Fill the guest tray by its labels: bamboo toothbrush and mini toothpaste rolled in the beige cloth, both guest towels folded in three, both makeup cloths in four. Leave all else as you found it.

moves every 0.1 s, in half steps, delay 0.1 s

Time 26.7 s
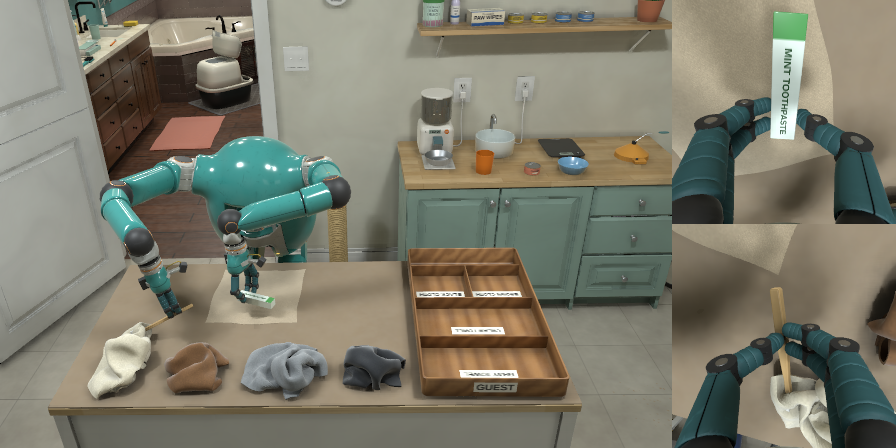C529 R378752585521597509540500408000t500491644i512506645m488508646e331696646 L423758609508600497465500406021t500519645i512481646m488481646e489691635

R500486502503506492500 L481506517500468500500
R502490502504504494500 L483506515500474500500
R502492500504504494500 L487508513500480500500
R500494500 L491508509500486500500
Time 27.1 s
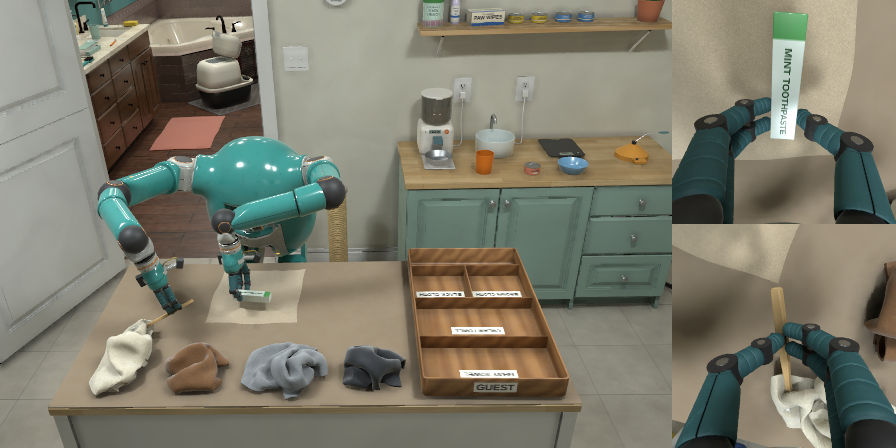C529 R379750586527596510535500406000t500492644i512507645m488508646e329696647 L419760613509600499489500401021t500519645i512481646m488481646e485691634

R500496502500502498500 L494510504500492500500
R500498502 L498512502500496500500
L500512500
L500514500
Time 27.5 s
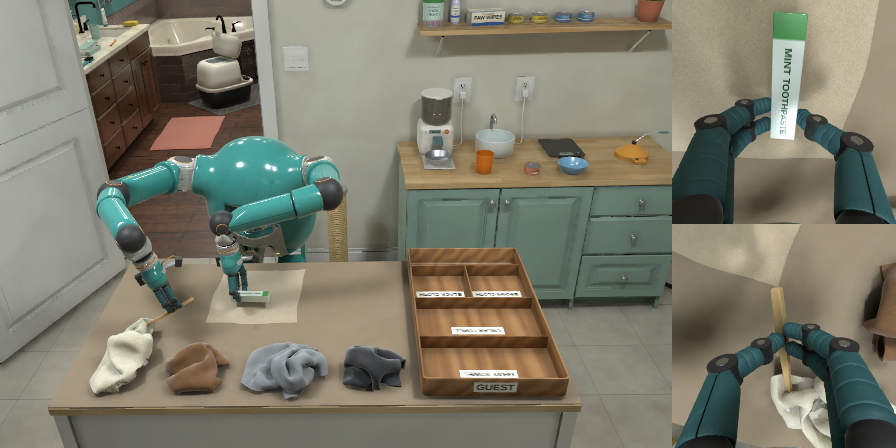C529 R379749586529595510534500406000t500492644i512507645m488508646e328696647 L417762615509600500496500400021t500519645i512481646m488481646e484692634

L500516500
L500514502
L500508502
L500504500
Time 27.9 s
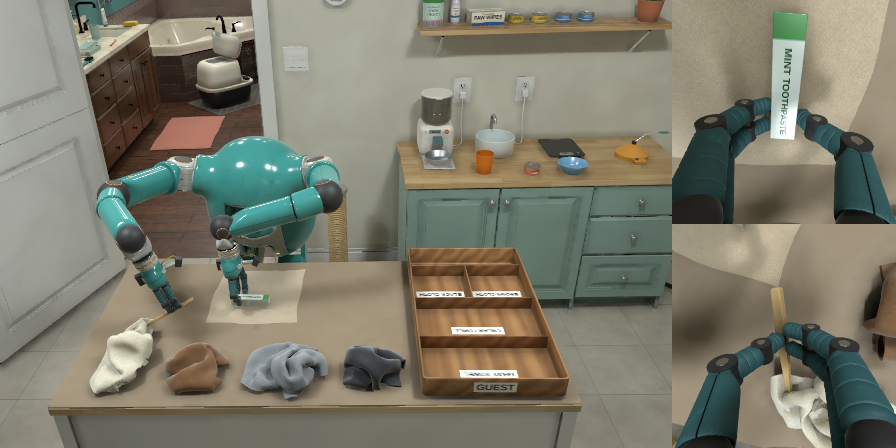C529 R379749586529595510534500406000t500492644i512507645m488508646e328696647 L417765615509600500496500400021t500519645i512481646m488481646e484694633

hold
hold
R502504500500502502500 Lt500488496i500510497m500510497
R504506500500504504500 Lt500495499i500505499m500505499
